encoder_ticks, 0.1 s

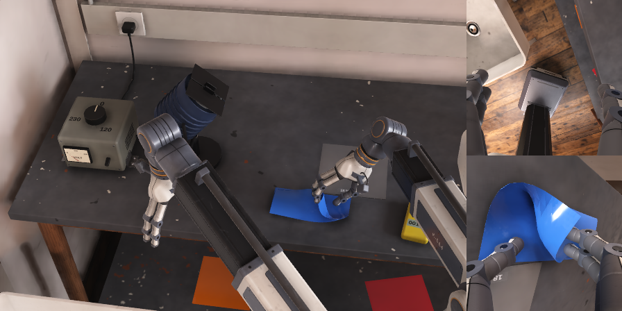R joints 21 84 101 35 -83 -90, 592 -226 35, 23 52 -82, 35 74 57, 47, tips 0 -33 146, 12 31 147, -12 31 147. L joints 2 110 181 0 -110 104, 614 189 259, 0 0 -100, 28 -96 0, 126, tips 0 75 145, 12 -74 147, -12 -74 147. Torso joints 664. Camera -282 581 1453, 59 -36 -73, -57 -82 -6
2285,3000,101,2449,1105,1021,47,0,-33,146,12,31,147,-12,31,147,2071,3305,181,2050,793,3234,126,0,75,145,12,-74,147,-12,-74,147,664

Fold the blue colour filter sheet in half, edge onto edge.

2307,2985,103,2506,1101,987,49,0,-36,147,12,31,147,-12,31,147,2071,3305,181,2049,793,3234,126,0,75,145,12,-74,147,-12,-74,147,663
